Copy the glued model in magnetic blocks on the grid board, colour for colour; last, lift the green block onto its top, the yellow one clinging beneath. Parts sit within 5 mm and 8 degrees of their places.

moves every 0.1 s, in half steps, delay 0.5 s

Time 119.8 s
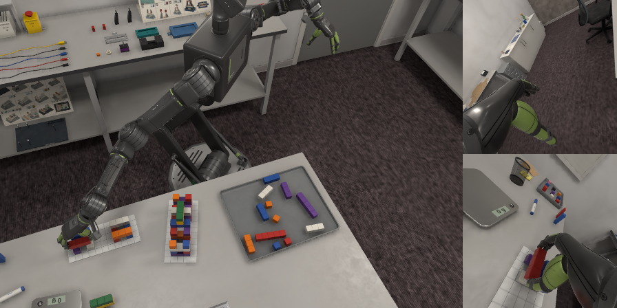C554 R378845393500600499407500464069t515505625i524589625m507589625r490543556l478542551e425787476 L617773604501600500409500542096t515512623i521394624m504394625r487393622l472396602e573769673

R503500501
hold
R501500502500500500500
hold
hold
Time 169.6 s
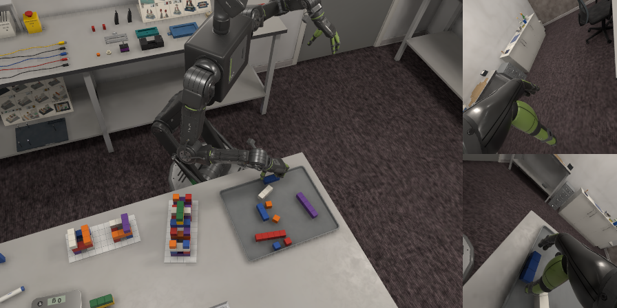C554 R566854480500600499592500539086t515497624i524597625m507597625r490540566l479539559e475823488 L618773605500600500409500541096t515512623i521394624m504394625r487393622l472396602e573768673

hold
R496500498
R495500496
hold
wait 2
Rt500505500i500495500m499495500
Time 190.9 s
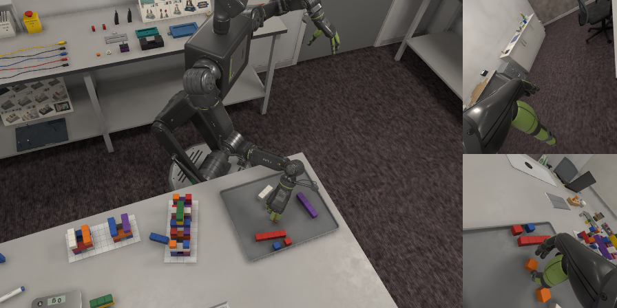C554 R568852431500600500450500414033t515523624i523571626m506571625r490540566l479540560e518818496 L618773605500600500409500542096t515512623i521394624m504394625r487393622l472396602e573768673

hold
hold
hold
hold
hold
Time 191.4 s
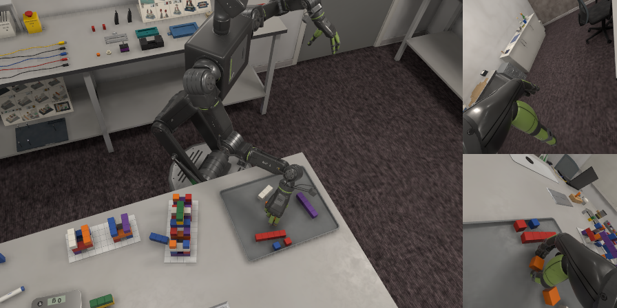C554 R568860431501600500449500414033t515523624i523571626m506571625r490540566l479540560e517818496 L618773605500600500409500541096t515512623i521394624m504394625r487393622l472396602e573768673

R496498500
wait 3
Rt500505500i501494500m500495500
hold
Ri500493500m500495500
Rt500504500i500493500m500495500
Rt500499500i500498499m500495500
Rt500502500i500496499m500499500
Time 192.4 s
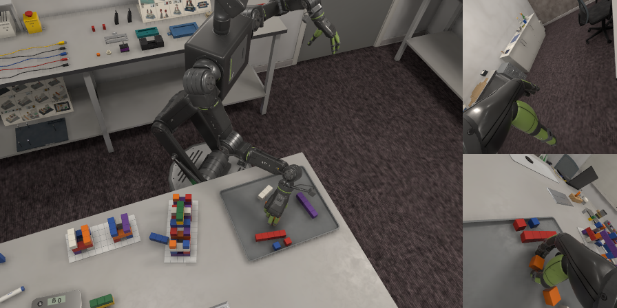C554 R568860431501600500449500414033t515523624i523571626m506571625r490540566l479540560e517819497 L618773605500600500409500541096t515512623i521394624m504394625r487393622l472396602e573768673

Rt502515496i498492497m500495497r500500498l500500499
Rt503527491i498487496m500490495r500500497l500500497
R497494499t504532487i497484494m500486493
R497484499r500500497l501500497
R497472499i497483494m499486494r500500497
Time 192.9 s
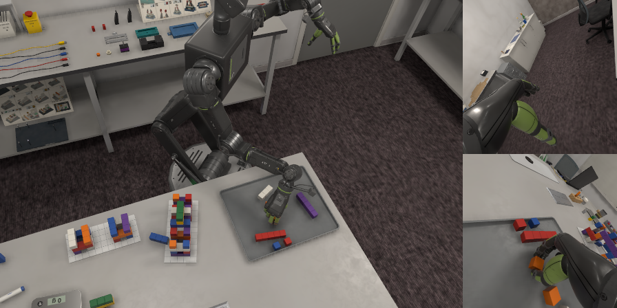C554 R568860431501600500449500414023t515526625i524563626m506564626r490540566l479540560e517819497 L618773605500600500409500541096t515512623i521394624m504394625r487393622l472396602e573768673

R497460499r500500497l501501498
R492452498r500500497l500500498
R472444493500502500500
R445440487501504502500r500501497l500500498
R412442479501508502500
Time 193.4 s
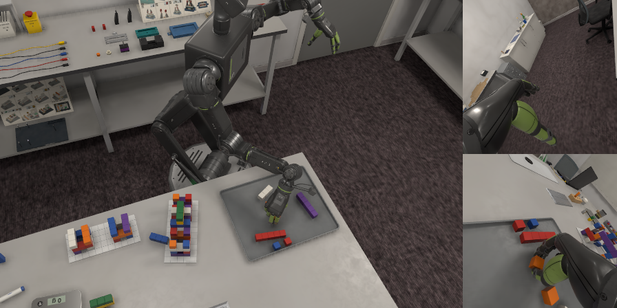C554 R568858431501600500449500414019t515529624i524562626m507563625r490540562l479540556e517819497 L618773605500600500409500541096t515512623i521394624m504394625r487393622l472396602e573768673

R388446475500510500500e445516482
R378448474500514500500r499501499l500501499e440514478
R378446474500518500500
R380446477501518502500e464506487
R380446480501518502500r500502499l500501499e486504499
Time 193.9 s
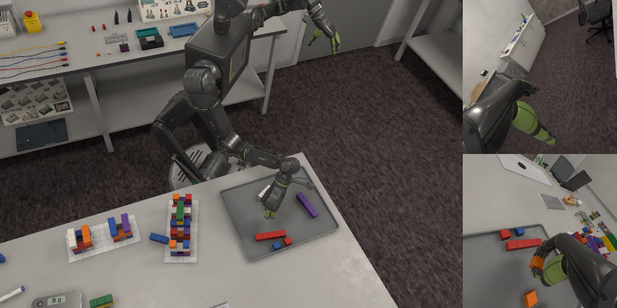C554 R562845430501600499447500415019t515529624i524563626m507563625r491540558l479540553e515819496 L618773605500600500409500541096t515512623i521394624m504394625r487393622l472396602e573768673

R378446481501518502500e503502505
R377446484500518500500e513498499
R377446484500518500500e515492486
R376446485501518502500e512488474
R377448487501518502500e508486460
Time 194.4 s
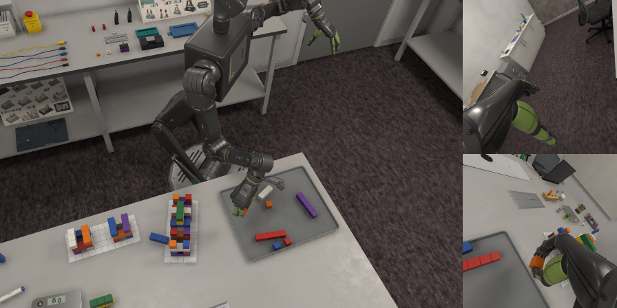C554 R531831423501600499437500423019t515529624i524563626m507563625r490541557l478541552e502822491 L618773605500600500409500542096t515512623i521394624m504394625r487393622l472396602e573768673

R375454488499518503500e509484457
R370472491499520503500e522480463
R366490493499520503500e536474466
R364502497501518502500e532472461
R368512499501518502500e509476457
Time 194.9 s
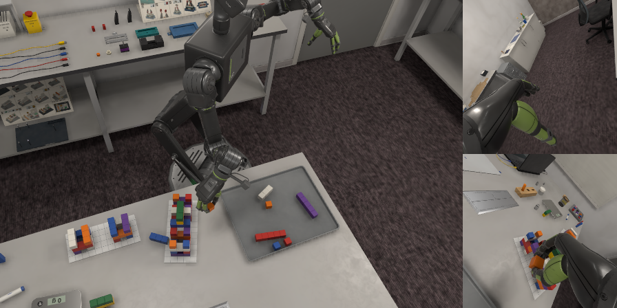C554 R495815419501600500424501435019t515529624i524563626m507564625r490543556l478542551e504821489 L618773605500600500409500541096t515512623i521394624m504394625r487393622l472396602e573768673

R371532504499518503500e492488468
R375550507499518503500e471502483
R378558507499516503500
R380558508498516501500
R386558509500512500500
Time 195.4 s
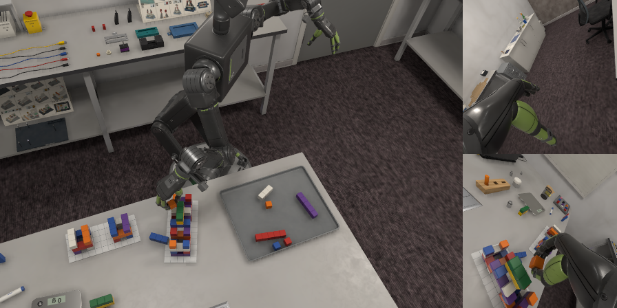C554 R464810418501600500415501448019t515529624i524563626m507564625r490543556l478542551e509815478 L618773605500600500409500541096t515512623i521394624m504394625r487393622l472396602e573768673

R401554507501508502500
R429548504
R459536502
R484520501498500501500
hold
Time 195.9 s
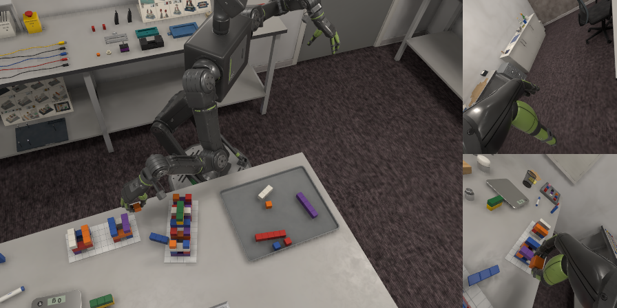C554 R427824421501600499407501463019t515529624i524563626m507564625r490543556l478542551e500815472 L618773604500600500409500542096t515512623i521394624m504394625r487393622l472396602e573768673

hold
hold
hold
hold
hold
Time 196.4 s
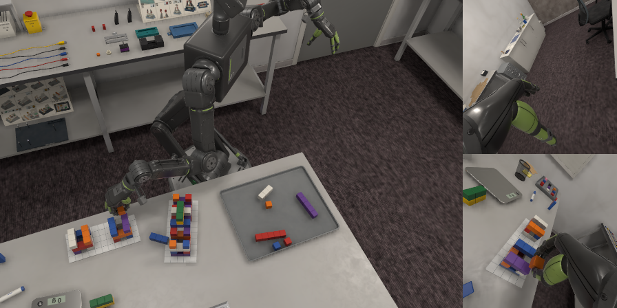C554 R414833422501600499406500465019t515529624i524563626m507564625r490543556l478542551e491817472 L618773604500600500409500541096t515512623i521394624m504394625r487393622l472396602e573768673

R503500501
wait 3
R500516500497502499500
R498532501496506498500
R501536502496504498500
R500526500
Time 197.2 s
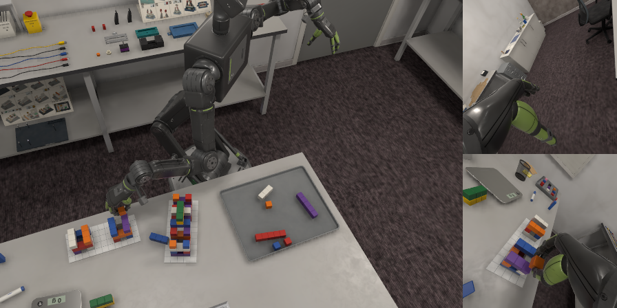C554 R414833422500600499406500465019t515529624i524563626m507564625r490543556l478542551e492817472 L618773604500600500409500541096t515512623i521394624m504394625r487393622l472396602e573768673

R500516500
R500508500
hold
hold
Rt502523493i498487496m499489496
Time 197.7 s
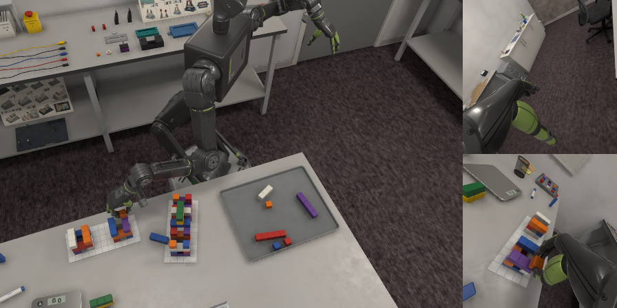C554 R415840422501600497406500467019t515529624i524563626m507564625r490543556l478542551e493817474 L618773604500600500409500541096t515512623i521394624m504394625r487393622l472396602e573768673

Rt501508498i499495499m500496499
Rt500499500i500501500m500501500
Rt500497500i500503500m500503500
Rt500496500i500505500m500505500
Rt500495500i500507500m500506500r500498504l501498502
Rt500497500i500505499m500503500l500499503
Rt500499500i500502499r500498507l500498506
R500498500r500500504l500499503
